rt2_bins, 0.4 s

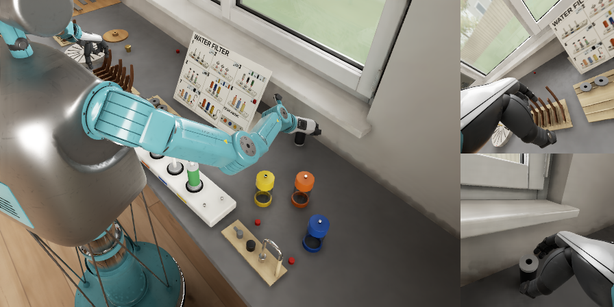R 640 -471 80, 55 16 -82, 29 -96 0, 64, tips 15 7 124, 24 86 125, 6 86 125. L 490 328 234, 0 0 -100, -100 0 0, 50, tips 15 -2 124, 15 -90 125, 6 -44 74. Base. Camera -314 -656 948, 61 31 -73, 46 -89 0

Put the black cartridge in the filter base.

0 133 131 126 128 128 128 85 128 128 128 128 128 128 128 128 128 128 128 128 128 128 128 122 128 128 128 128 128 128 128 128 128 128 128 128
